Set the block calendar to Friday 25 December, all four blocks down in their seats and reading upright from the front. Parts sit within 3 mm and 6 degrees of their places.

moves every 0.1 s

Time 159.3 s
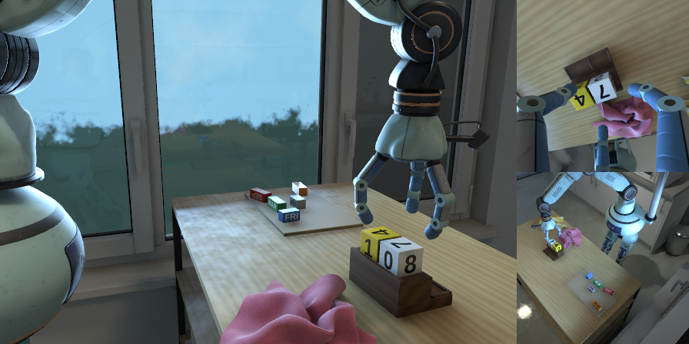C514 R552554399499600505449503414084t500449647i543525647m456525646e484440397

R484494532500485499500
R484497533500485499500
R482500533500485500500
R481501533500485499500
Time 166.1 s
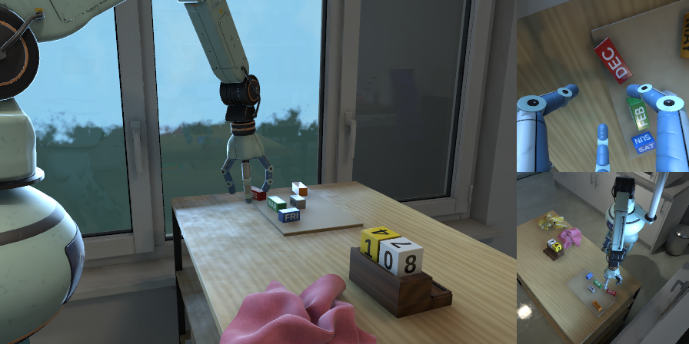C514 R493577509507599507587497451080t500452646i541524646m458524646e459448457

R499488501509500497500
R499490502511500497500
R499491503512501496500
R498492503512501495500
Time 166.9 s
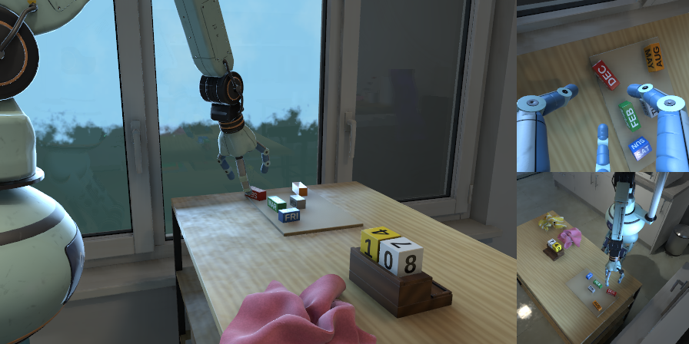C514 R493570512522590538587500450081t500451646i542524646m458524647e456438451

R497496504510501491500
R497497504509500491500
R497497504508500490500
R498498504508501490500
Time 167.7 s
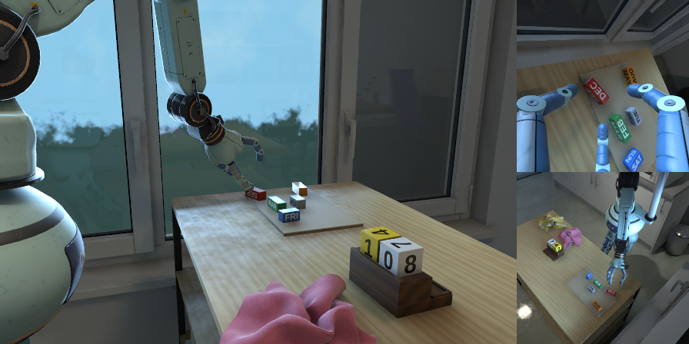C514 R492567516547568556584485448081t500451646i542524646m458524647e453441456

R499500503505501488500
R499501503504501488500
R499502504504501488500
R500503505504501487500
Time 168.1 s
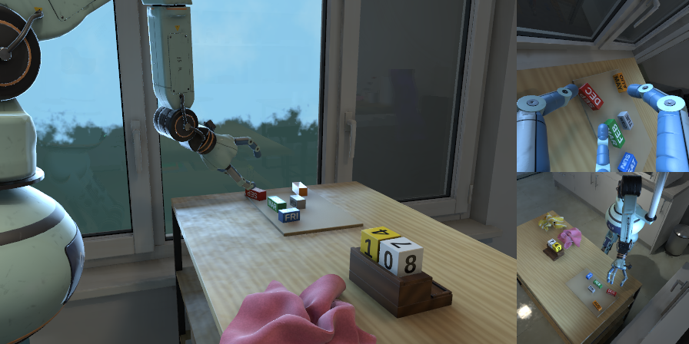C514 R492567518559555559580473446081t500451646i542524646m458524647e452447462

R501504504503501487500
R501504504503501487500
R501504504503501487500
R501506503502502488500
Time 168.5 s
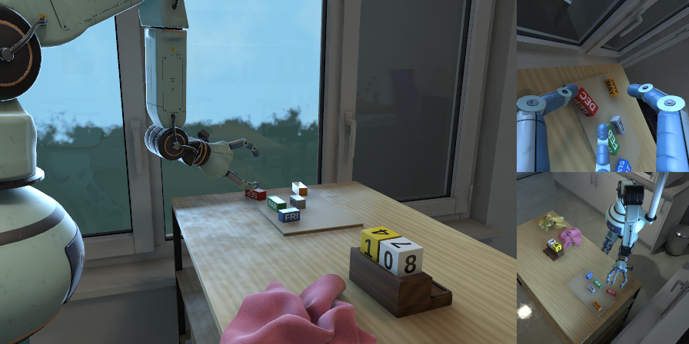C514 R492568520569540561573461443081t500451646i542524646m458524647e451457469

R502506503502502489500
R502506503502501490500
R503506503502501493500
R503507503502501495500
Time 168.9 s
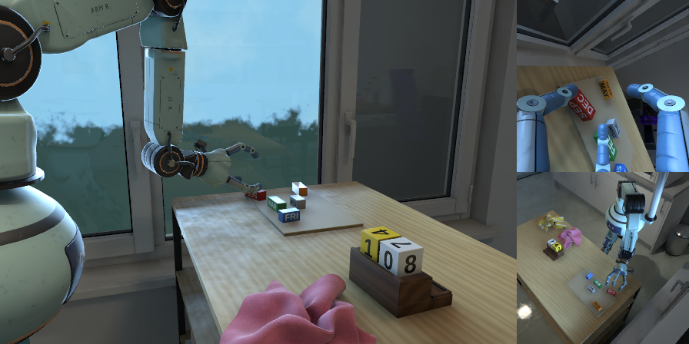C514 R494570521575528560565453441081t500451646i542524646m458524647e450466473

R503506503501501497500
R502504501
hold
hold
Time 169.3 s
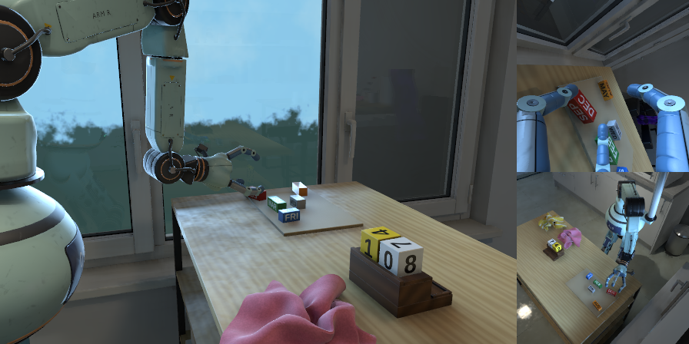C514 R495572522576526559563452440081t500451646i542524646m458524647e450469474

hold
R501501501
R502502502
R503504502
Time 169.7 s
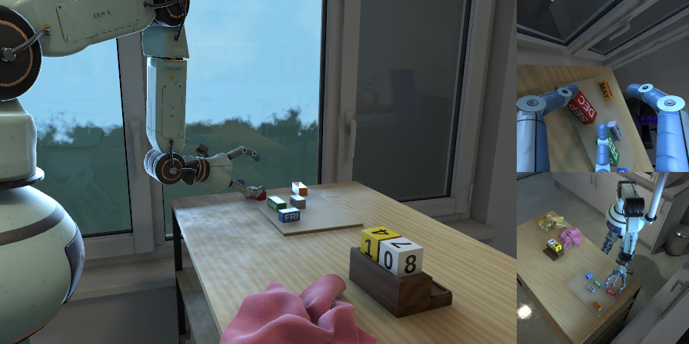C514 R495572522576526559563452440081t500451646i542524646m458524647e450470474

R503505502
R504506503
R504507504
R504508504
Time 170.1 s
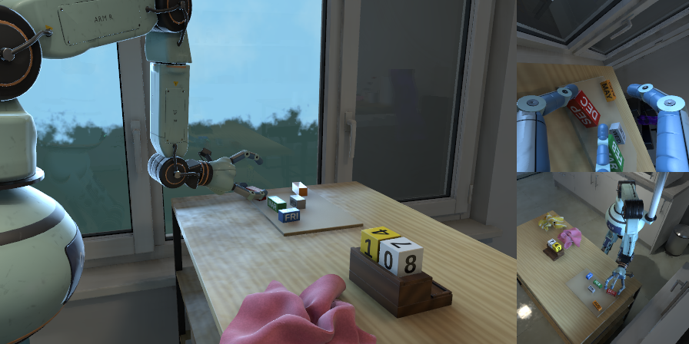C514 R497575524576526559563452440081t500451646i542524646m458524647e451472475

R504508503
R503507502
R502506501
R501505501
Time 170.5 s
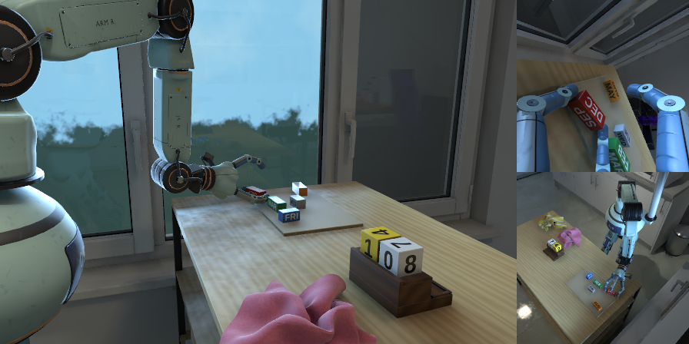C514 R498578524576526559563452440081t500451646i542524646m458524647e452475475

R500504500
hold
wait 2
Rt500505500i496498500m504497500
hold
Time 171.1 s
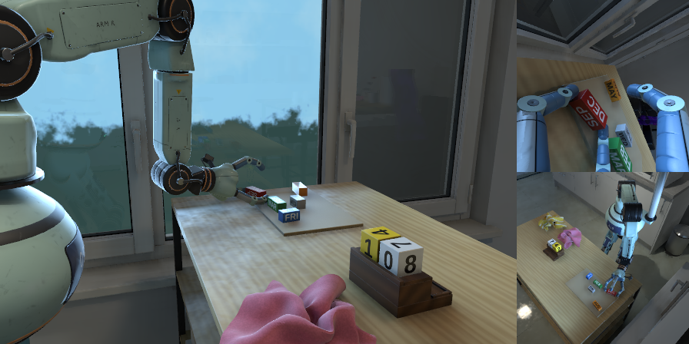C514 R498579524576526559564452440077t500453646i541523646m460524647e452476475

Rt500505500i496498500m504497500
Rt500505500i496498500m504497500
Rt500505500i496498500m504497500
Rt500499500i496497500m500499500
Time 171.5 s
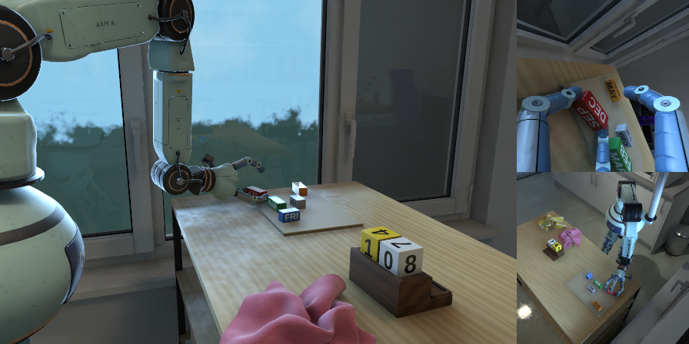C514 R498579524576526559564452440069t500457647i536521646m463522647e452476475

Ri496497500
Ri496497500
Ri496498500
Ri496498500
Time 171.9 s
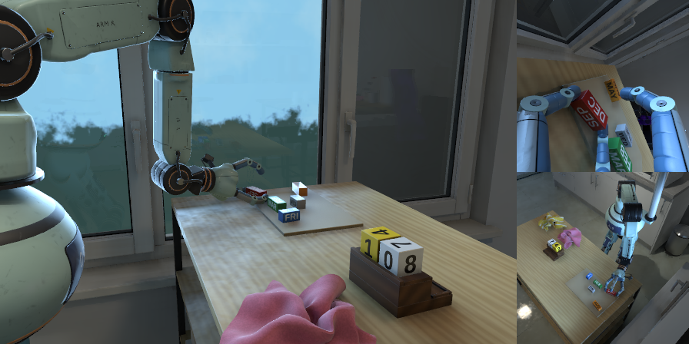C514 R498579524576526559564452440067t500455647i532518647m462522647e452476475

Ri496498500
Ri496498500
Ri496498500
Ri496498500
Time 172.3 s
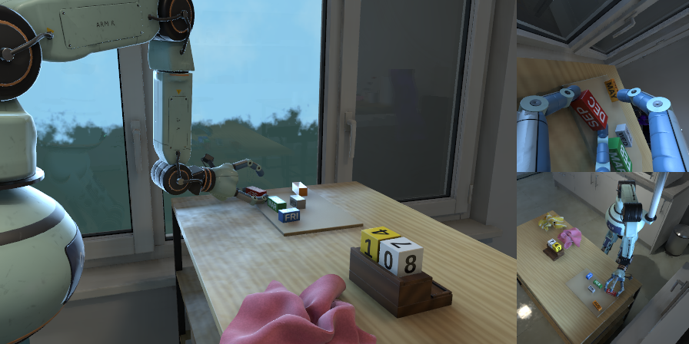C514 R498579524576526559564452440064t500455647i528516647m462522647e452476475

Ri496498500
Ri496498500
Ri496498500
Ri496498500
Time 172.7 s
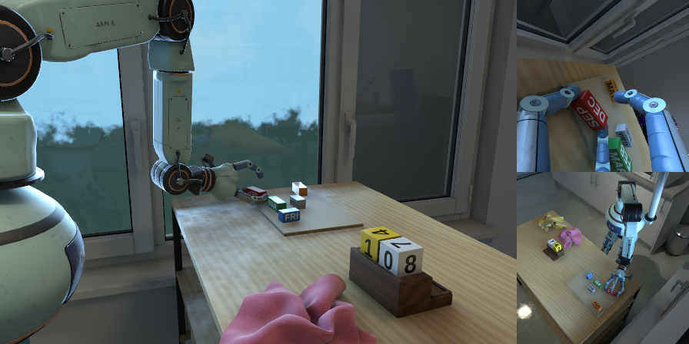C514 R498579524576526559564452440061t500455647i523514647m462522647e452476475

Ri496498500
Ri496497500
Ri496497500
Ri496497500
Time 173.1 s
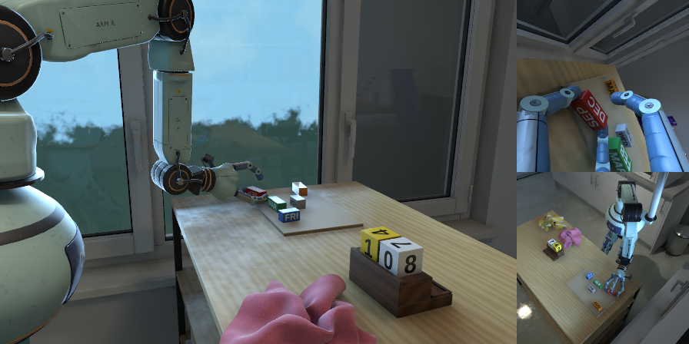C514 R498579524576526559564452440057t500455647i519511647m462522647e452476475

Ri496498500
Ri496498500
Ri496498500
Ri496498500
